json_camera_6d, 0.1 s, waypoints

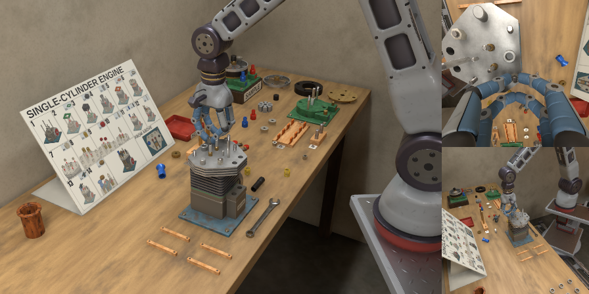R -18 -31 1162, 0 85 52, -84 -29 47, 7, tips 18 -12 144, 18 11 144, -18 5 142, -18 -5 142. Base. Camera 761, 0 -86 -52
{"arm": {"position": [-0.018, -0.031, 1.162], "rotation": [-0.549, 0.435, -0.713, -0.836, -0.286, 0.469], "gripper": 0.007, "thumb": [0.018, -0.012, 0.144], "index": [0.018, 0.011, 0.144], "middle": [-0.018, 0.005, 0.142], "ring": [-0.018, -0.005, 0.142]}, "base": [0.000, 0.000, 0.000]}

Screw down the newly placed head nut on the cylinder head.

{"arm": {"position": [-0.033, -0.032, 1.163], "rotation": [0.284, 0.497, -0.820, -0.959, 0.145, -0.245], "gripper": 0.006, "thumb": [0.018, -0.012, 0.144], "index": [0.018, 0.011, 0.144], "middle": [-0.018, 0.005, 0.142], "ring": [-0.018, -0.003, 0.142]}, "base": [0.000, 0.000, 0.001]}
